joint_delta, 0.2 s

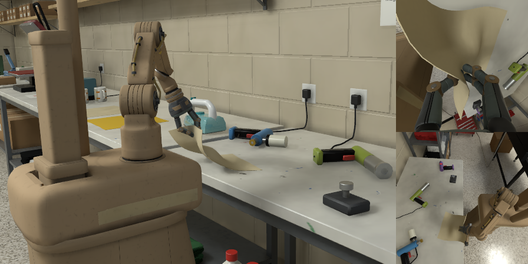R joints -52 37 94 -47 59 63, 347 220 116, 34 -22 -92, 93 -9 36, 0, tips 0 -4 121, 10 8 122, -10 7 122. Torso joints 535. Camera -465 -1129 445, 51 83 -20, 85 -53 -4

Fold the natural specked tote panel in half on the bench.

R563460488560521300500t500525481i500480489m500478488
